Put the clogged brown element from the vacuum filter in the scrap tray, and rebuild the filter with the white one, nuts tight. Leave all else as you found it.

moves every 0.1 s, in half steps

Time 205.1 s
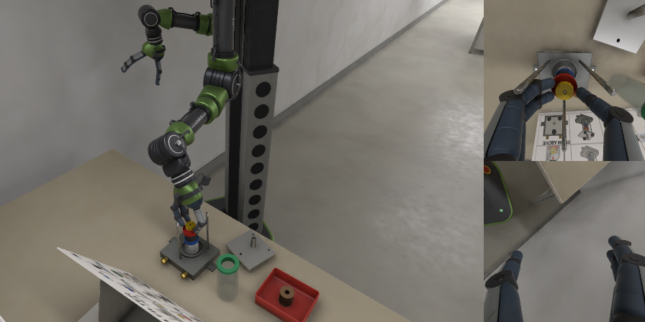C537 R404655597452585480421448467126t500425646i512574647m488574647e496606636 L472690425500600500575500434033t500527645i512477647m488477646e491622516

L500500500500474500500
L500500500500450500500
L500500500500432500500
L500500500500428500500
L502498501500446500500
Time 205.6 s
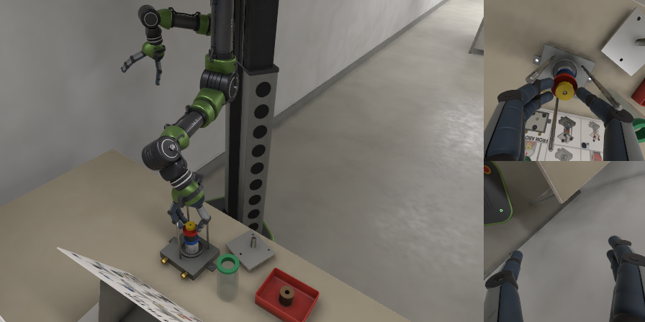C537 R404655597452585480421448467126t500425646i512574647m488574647e496606636 L472690425500600500594500466033t500526645i512476647m488476646e489622511

hold
hold
hold
hold
hold
Lt500496501i500506500m500504501
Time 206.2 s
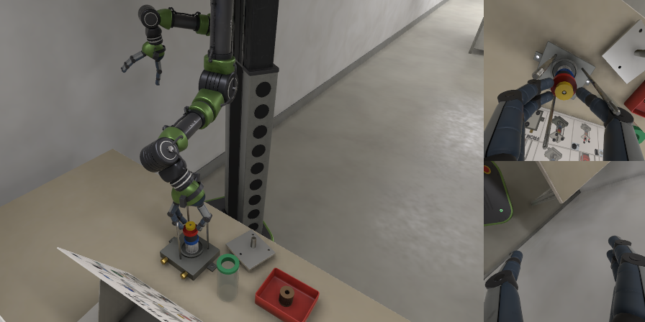C537 R404655597452585480421448467126t500425646i512574647m488574647e496606636 L473690425500600500597500474033t500526645i512476647m488476646e488622508

hold
Lt500496500m500504500
Lt500495500i500506500m500506500
Lt500494500i500506500m500506500
Lt500499500i500506500
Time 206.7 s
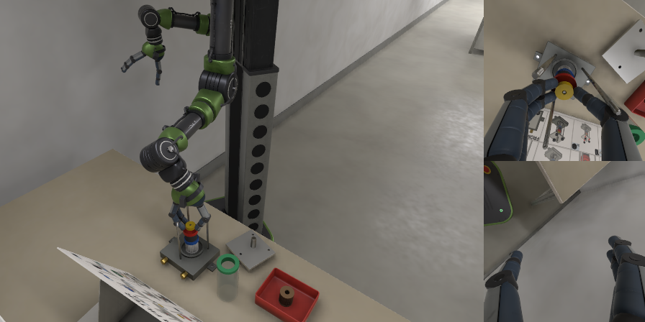C537 R404655597452585480421448467126t500425646i512574647m488574647e496606636 L472690425500600500597500474022t500521646i512482647m488482647e488622508

Li500501499m500506499
Lt500486494i500511495m500510496
Lt500473488i500520491m500518492
Lt500469484i500524489m500521490
L499498502500508500500
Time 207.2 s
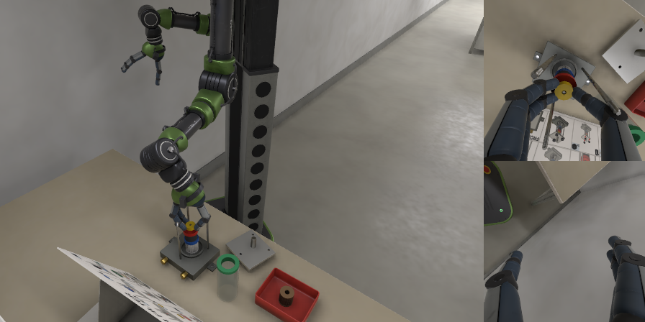C537 R404655597452585480421448467126t500425646i512574647m488574647e496606636 L473690424500600500596500474017t500519645i512484646m488485646e488622508

L499498502500524500500t500469483i500526488m500523489
L499498502500540500500t500468483i500527487m500524488
L499498504498550499500
L499498504498552499500
L499498504498554499500
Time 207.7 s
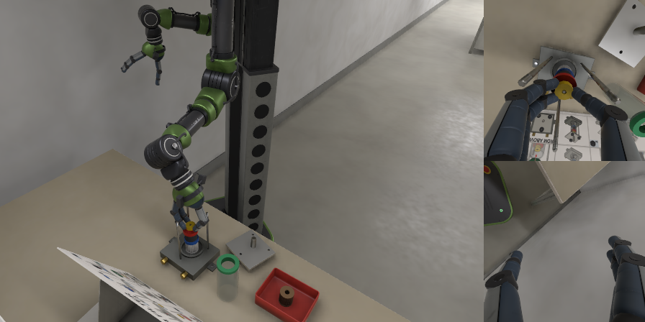C537 R404655597452585480421448467126t500425646i512574647m488574647e496606636 L472690424500600500585500447016t500518644i512484646m488486646e490622512

L501498504500544500500t500483493i500515495m500512495
L501498504500530500500t500499500i500501500m500500501
Lt500501500i500499500m500498500
Lt500502500i500498500m500497500
Lt500503499i500497499m500496499
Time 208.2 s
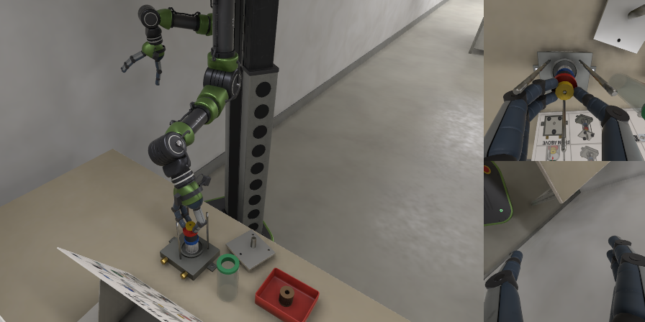C537 R404655597452585480421448467126t500425646i512574647m488574647e496606636 L472690425500600500575500434022t500522645i512482647m488483646e491622516

Lt500504500i500493500m500493500
L500498500t500506500i500494500m500492500
L500498500t500504501m500494501
L500498500500486500500t500501501
L500498500500462500500
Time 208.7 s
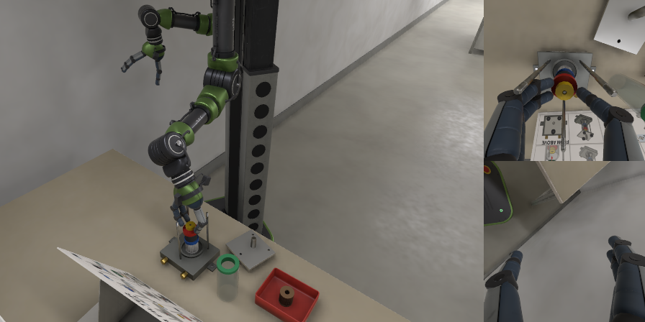C537 R404655597452585480421448467126t500425646i512574647m488574647e496606636 L472690425500600500578500437034t500527645i512476647m488476647e491622516

L500500500500440500500
L500500500500426500500
L500500500500436500500
L502498501501458498500
hold
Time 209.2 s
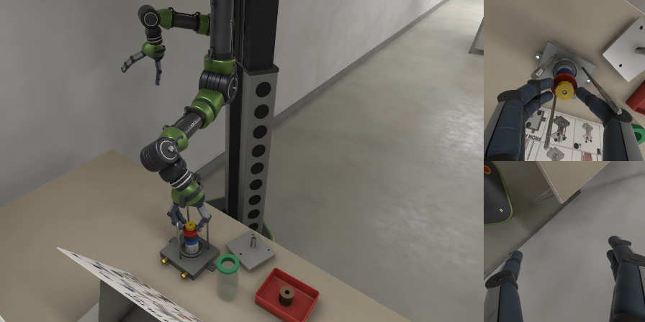C537 R404655597452585480421448467126t500425646i512574647m488574647e496606636 L472690424500600500596500473033t500526646i512476647m488475647e488622509

hold
hold
hold
Lt500495500i500505500m500505500
hold
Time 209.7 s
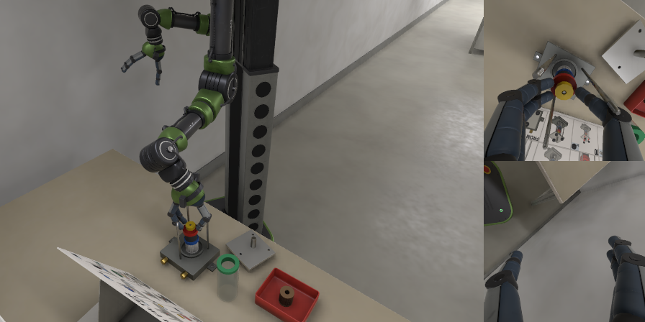C537 R404655597452585480421448467126t500425646i512574647m488574647e496606636 L473690425500600500597500474030t500524646i512477647m488477647e488622508

Lt500494500i500505500m500506500
L499500502t500494500i500505500m500506500
Lt500499500i500505500m500505500
Li500505500m500506500
Lt500497499i500501499m500501499
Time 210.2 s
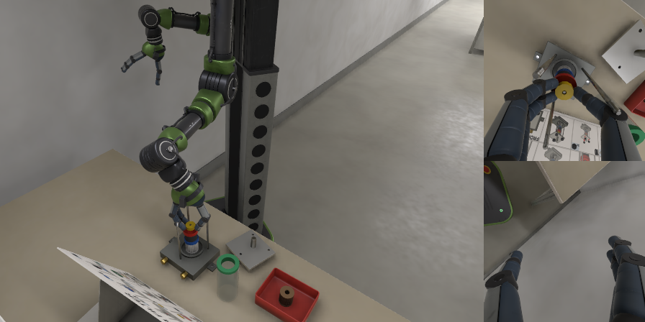C537 R404655597452585480421448467126t500425646i512574647m488574647e496606636 L472690425500600500597500474021t500522646i512483647m488484647e488622508

Lt500484494i500509496m500509496
Lt500472487i500518492m500518492
Lt500464480i500525488m500525488
L499498502499510502500t500466481m500525488
L498498501499526502500
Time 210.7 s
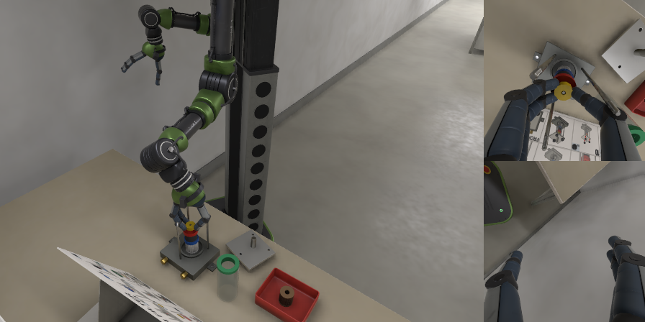C537 R404654597452585480422448467126t500425646i512574647m488574647e496606636 L473690424500600500596500472017t500518645i512484646m488484646e488622508

L498496501500540500500t500468482i500525488
L498498501500550500500
L498496501498546499500
L498496501498538499500
L499498502500494500500
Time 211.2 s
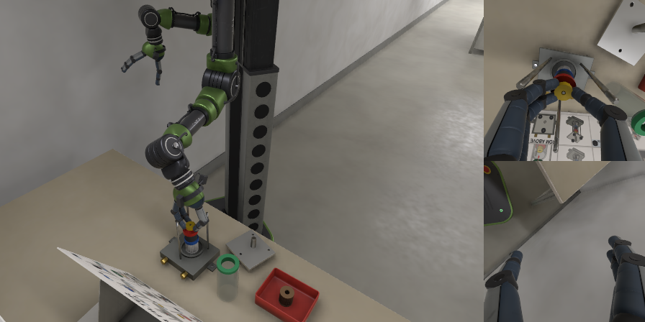C537 R404655597452585480421448467126t500425646i512574647m488574647e496606636 L473690424500600500584500446017t500518645i512484646m488485646e490622513

hold
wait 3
L499498502500502500500t500475488i500520492m500519492
Lt500491497i500507498m500507498
Lt500501500i500499500m500499500
Lt500502500i500498500m500498500
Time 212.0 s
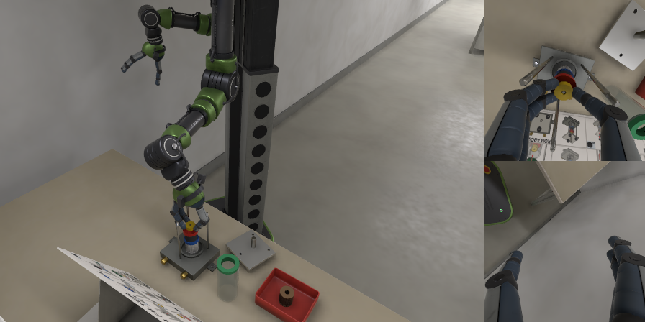C537 R404655597452585480421448467126t500425646i512574647m488574647e496606636 L473690424499600501589501454019t500519645i512483646m488484646e489622512

L499500502498502499500t500503500i500497500m500497500
L499496502498504499500t500503500i500496500m500496500
L499472502t500507500i500492500m500490500
L502442501t500507500m500492500
L502410501t500504500
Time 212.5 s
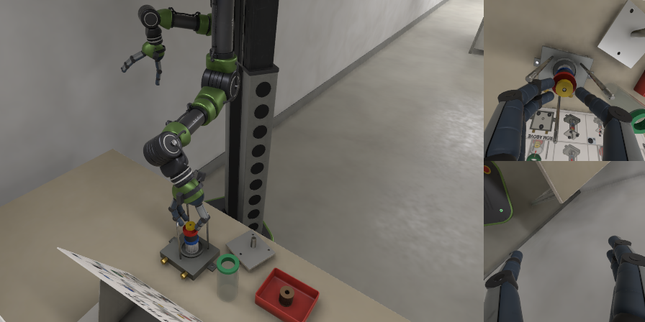C537 R404655597452585480421448467126t500425646i512574647m488574647e496606636 L472687424500600500588500452034t500526645i512476646m488476646e490622513

L505394497t500503500i500496500m500496500
L519400477501504498500t500510500i500489500m500489500
L540420451501508498500t500517500i500483500m500483500
L562452426501510498500
L572476411500512500500i500490500m500490500
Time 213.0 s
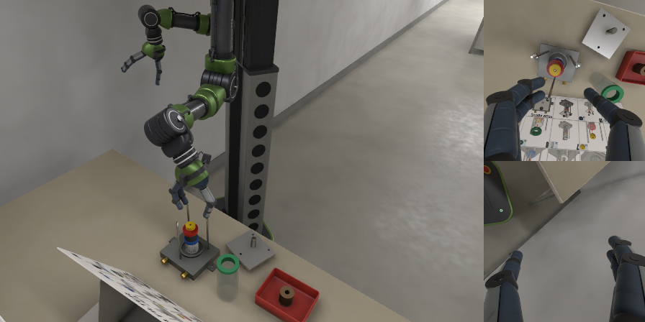C537 R404655597452585480421448467126t500425646i512574647m488574647e496606636 L478669418500600500586500449064t500541645i512460647m488460647e489622509

L579492404500512500500
L582498401500514500500
L581504403498514499500
L577514408498514499500
L558540432498510499500
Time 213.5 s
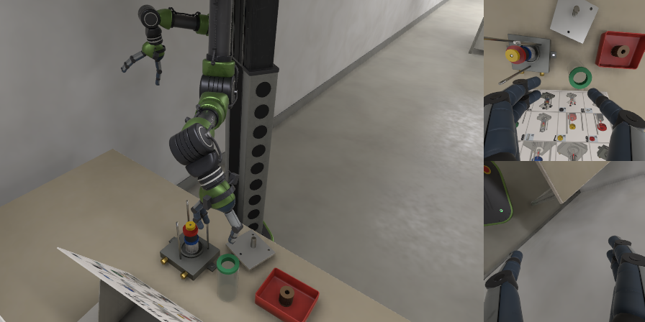C537 R404655597452585480421448467126t500425646i512574647m488574647e496606636 L495669398500600501581501441071t500545645i512456647m488456647e488620494

L536566456
L518576482
L506566493
L502542501
hold
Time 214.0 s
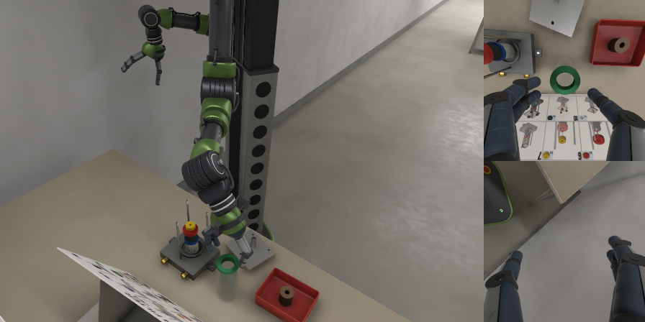C537 R404655597452585480421448467126t500425646i512574647m488574647e496606636 L500682392500600501580501439071t500545645i512456647m488456647e489619489

hold
hold
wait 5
L499498504
hold
hold
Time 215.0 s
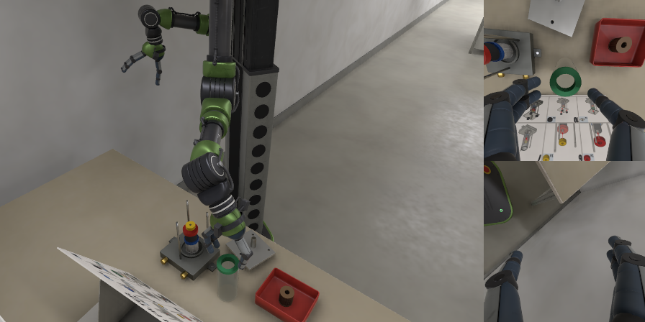C537 R404655597452585480421448467126t500425646i512574647m488574647e496606636 L500682393500600500580500439071t500545645i512456647m488456647e489619490

hold
L501514502
L501532502
L502548501
L502552501
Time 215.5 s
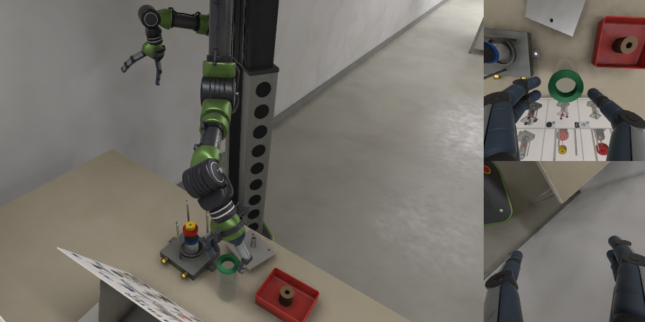C537 R404655597452585480421448467126t500425646i512574647m488574647e496606636 L500688393500600500580500439071t500545645i512456647m488456647e489619489

L502550501
L502542501t500495500i500504500m500504500
L500526500498502499500i500505500m500505500
Lt500495500i500505500
Lt500495500i500505500m500505500
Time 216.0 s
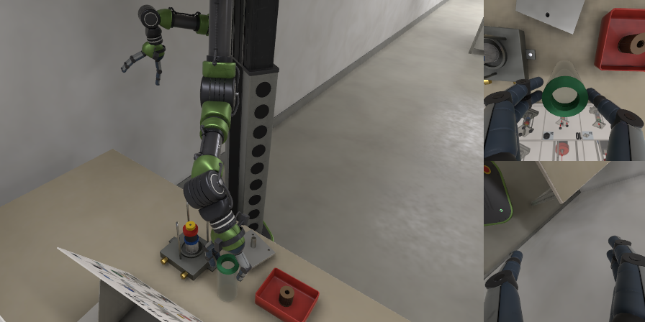C537 R404655597452585480421448467126t500425646i512574647m488574647e496606636 L500695392500600500579500439062t500540645i512461647m488461647e489619487

L501498502500500500500t500495500i500505500m500505500
Lt500495500i500505500m500505500
Lt500495500i500505500m500505500
Lt500495500i500505500m500505500
Lt500501500i500501500m500505500
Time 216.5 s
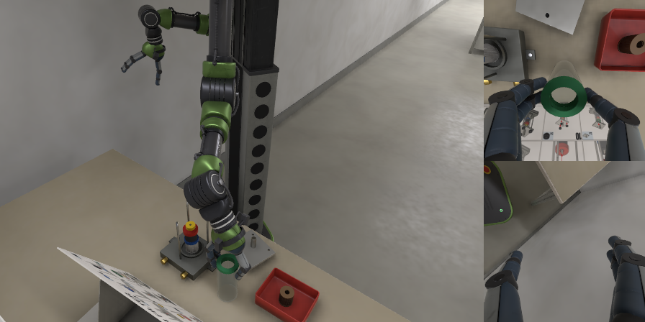C537 R404655597452585480421448467126t500425646i512574647m488574647e496606636 L500695392500600500579500439052t500535645i512466647m488466647e489619487

Lt500497500i500502500m500502500
Lt500490498i500507499m500506499
Lt500483496i500511498m500510498
Lt500482495i500513497m500512497
L499488502t500483496i500514497m500514497
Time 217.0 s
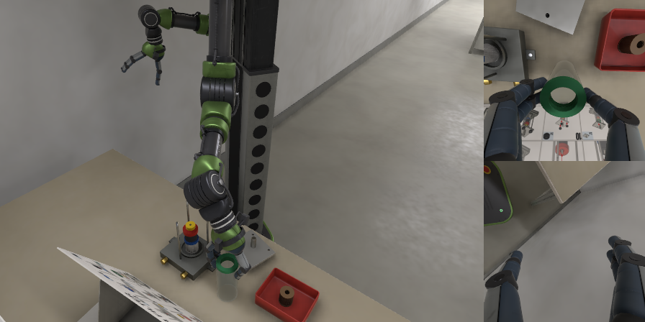C537 R404655597452585480421448467126t500425646i512574647m488574647e496606636 L500695392500600500579500439049t500533645i512466647m488467647e489619487

L499470502i500515497
L499446502
L499424502
L499400504
L501380504
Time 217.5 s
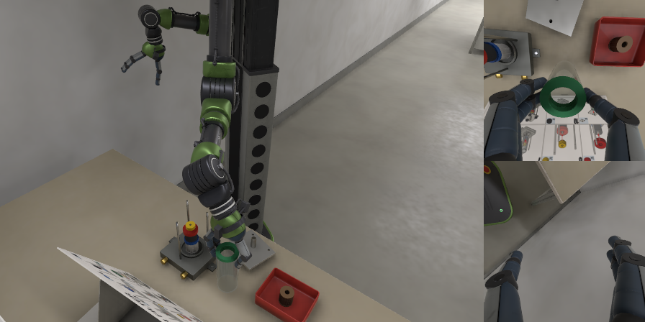C537 R404655597452585480421448467126t500425646i512574647m488574647e496606636 L500681392500600500579500439049t500533645i512466647m488467647e489619489

L501368504
L499362502
L499360502
L497358503
L483376522
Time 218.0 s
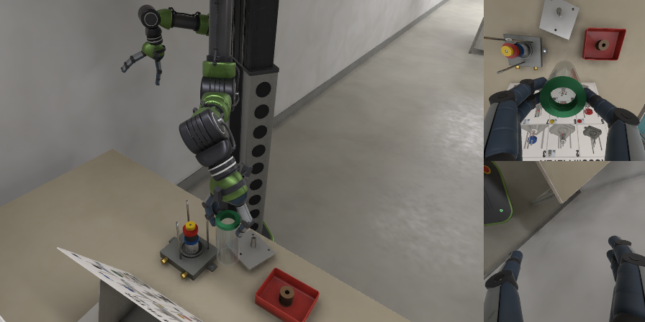C537 R404655597452585480421448467126t500425646i512574647m488574647e496606636 L500653393500600499579500439049t500533645i512466647m488467647e489619488

L460406551500504500500
L436444581500508500500
L422472600502512501500
L416488608502514499500
L413496610502514499500
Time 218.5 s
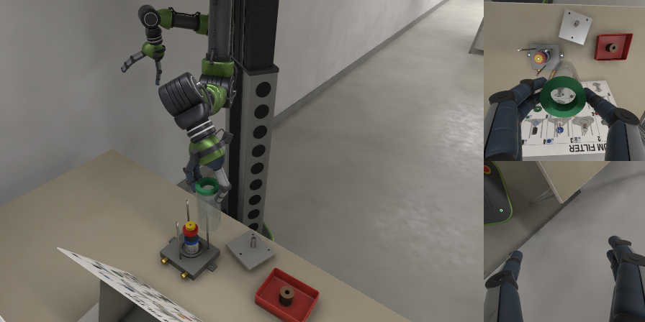C537 R404655597452585480421448467126t500425646i512574647m488574647e496606636 L485643409501600499575499434049t500533645i512466647m488467647e487621498

L417506605
L426518595
L445538571501496502500
L468562543499486502500
L485576521501480502500
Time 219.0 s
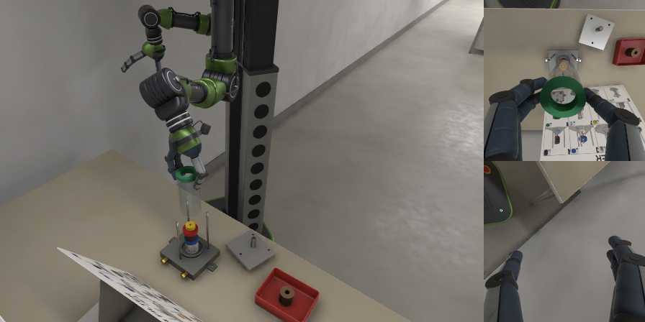C537 R404655597452585480421448467126t500425646i512574647m488574647e496606636 L473650425501600500576499435049t500533645i512466647m488467647e489622512

L496574507500478500500
L499558502500482500500
hold
hold
hold
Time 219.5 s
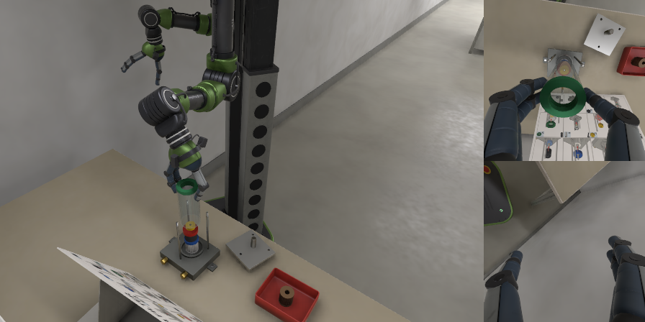C537 R404655597452585480421448467126t500425646i512574647m488574647e496606636 L472659425501600500582499442049t500533645i512466647m488467647e490622513

hold
L502514501500496500500
L502530501500494500500
L502542499500492500500
L501542498499492502500
L500530500
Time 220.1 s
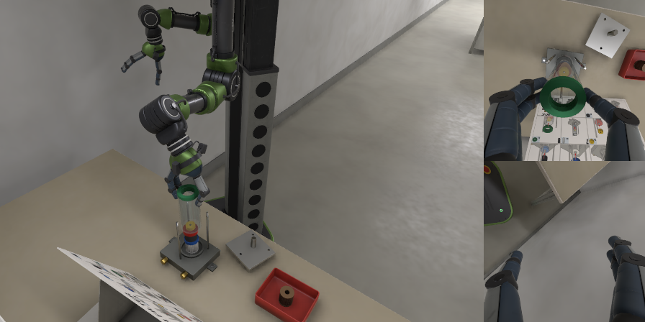C537 R404655597452585480421448467126t500425646i512574647m488574647e496606636 L472665425500600500584500445049t500533645i512466647m488467647e490622513

hold
L501504502500498500500
hold
hold
hold
L500516500500496500500
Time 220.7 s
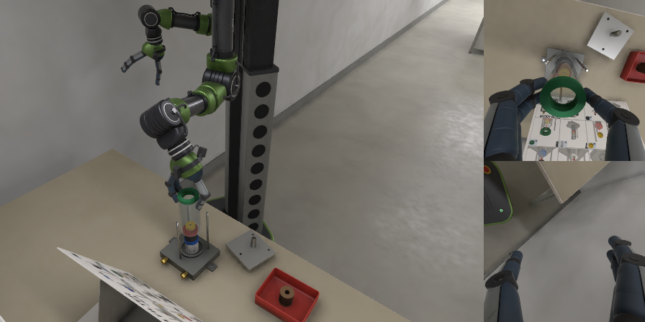C537 R404655597452585480421448467126t500425646i512574647m488574647e496606636 L473667425500600500585500447049t500533645i512466647m488467647e490622514

L500536500500492500500
L499554502500490500500
L499558502500490500500
L499560502500492500500
L502558501
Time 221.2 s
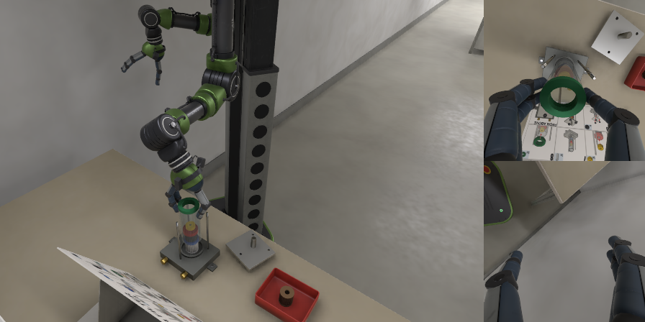C537 R404655597452585480421448467126t500425646i512574647m488574647e496606636 L472677425500600500588500452049t500533645i512466647m488467647e490622513

L502554501
L501546502
L499536502
L499528502
L501518502
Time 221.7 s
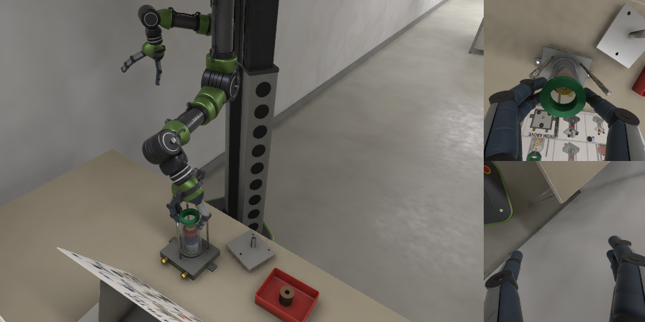C537 R404655597452585480421448467126t500425646i512574647m488574647e496606636 L472687425500600500588500453049t500533645i512466647m488467647e489622512

hold
hold
hold
Lt500488498i500511498m500511498
L500500500t500496500i500504500m500504500
Lt500501500i500499500m500499500
